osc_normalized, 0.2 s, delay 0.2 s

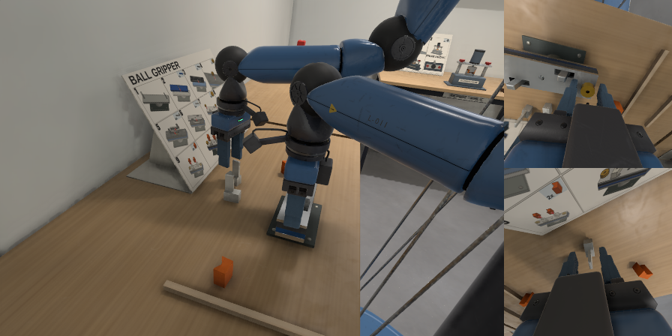R 511 -119 73, 0 0 -100, -25 -97 0, 42. L 319 51 92, 0 1 -100, -4 100 1, 39. Base. Camera 292 459 426, 23 -82 -52, -95 -30 6

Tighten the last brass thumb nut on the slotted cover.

[0.000, 0.000, 0.000, 0.000, 0.000, 0.000, 0.10, -0.003, 0.001, -0.001, 0.000, -0.001, 0.644, 0.16, 0.000, 0.000, 0.000]
